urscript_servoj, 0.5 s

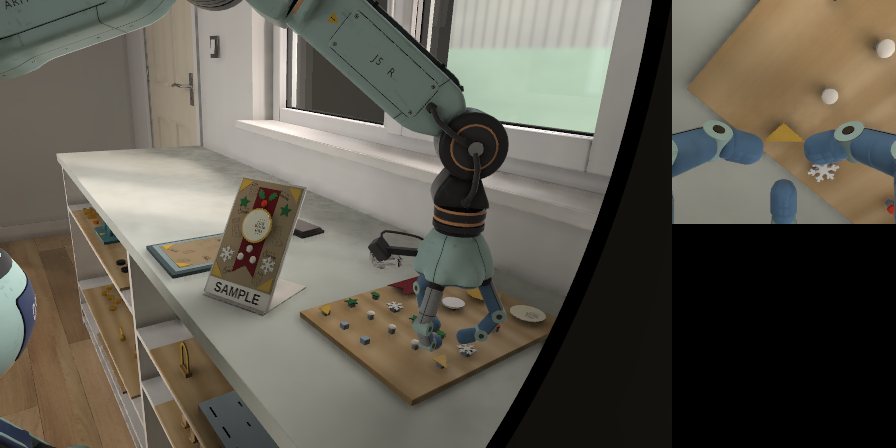R joints 36 55 66 7 52 -57, 488 -381 49, 0 1 -100, 96 29 0, 30, tips 0 -23 132, 20 11 132, -20 12 132. Torso joints 258. Base. Camera 60 -741 373, 55 78 -31, 83 -56 4
servoj([0.6356, 0.9600, 1.1530, 0.1209, 0.9106, -0.9970])
rq_move(200)
set_thumb([0.000, -0.023, 0.132])
set_index([0.020, 0.011, 0.132])
set_middle([-0.020, 0.012, 0.132])
set_torso([0.258])
set_base([0.000, 0.000, 0.0000])

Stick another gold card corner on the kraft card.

servoj([0.6339, 0.9921, 1.1377, 0.1198, 0.8926, -0.9961])
set_thumb([0.000, -0.024, 0.133])
set_middle([-0.020, 0.011, 0.133])
